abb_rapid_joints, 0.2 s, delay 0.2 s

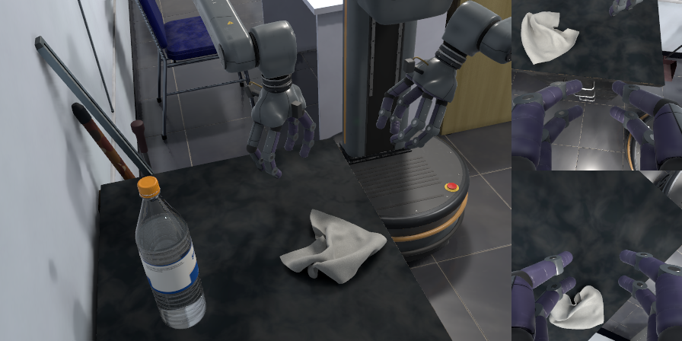R joints -34 103 26 89 -79 82 60, 562 -505 112, 0 0 -100, -57 82 0, 70, tips 22 -45 176, 22 44 176, -22 44 176, -22 -44 176. L joints 80 17 -83 83 -87 59 -113, 571 -248 123, 5 -58 -81, -100 -9 0, 44, tips 22 32 176, 22 -31 176, -22 -31 176, -22 31 176. Torso joints 478. Camera 1479 -692 817, -78 11 -62, 21 97 -10
T_ROB_R: MoveAbsJ [-33.8,103.0,26.3,88.7,-79.0,82.2,60.0], vmax, fine, tool0;
T_ROB_R: g_MoveTo 69.8;
T_ROB_R: Set_thumb [22.1,-45.0,176.0];
T_ROB_R: Set_index [22.1,44.0,176.3];
T_ROB_R: Set_middle [-22.1,44.4,175.8];
T_ROB_R: Set_ring [-22.1,-44.5,175.8];
T_ROB_L: MoveAbsJ [80.0,16.7,-83.4,82.9,-87.0,59.1,-112.8], vmax, fine, tool0;
T_ROB_L: g_MoveTo 43.9;
T_ROB_L: Set_thumb [22.1,31.7,175.8];
T_ROB_L: Set_index [22.1,-31.4,175.8];
T_ROB_L: Set_middle [-22.1,-31.4,175.8];
T_ROB_L: Set_ring [-22.1,31.1,175.8];
Set_torso [477.8];

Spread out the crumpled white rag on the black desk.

T_ROB_R: MoveAbsJ [-34.0,102.8,27.2,88.7,-79.2,82.8,60.0], vmax, fine, tool0;
T_ROB_R: g_MoveTo 70.1;
T_ROB_R: Set_thumb [22.1,-44.7,175.9];
T_ROB_R: Set_index [22.1,44.4,176.3];
T_ROB_R: Set_middle [-22.1,44.5,175.7];
T_ROB_R: Set_ring [-22.1,-44.6,175.7];
T_ROB_L: MoveAbsJ [80.1,16.7,-83.0,82.9,-87.0,59.5,-112.8], vmax, fine, tool0;
T_ROB_L: g_MoveTo 44.3;
T_ROB_L: Set_thumb [22.1,31.9,175.9];
T_ROB_L: Set_index [22.1,-31.7,176.1];
T_ROB_L: Set_middle [-22.1,-31.7,176.1];
T_ROB_L: Set_ring [-22.1,31.4,176.1];
Set_torso [436.5];
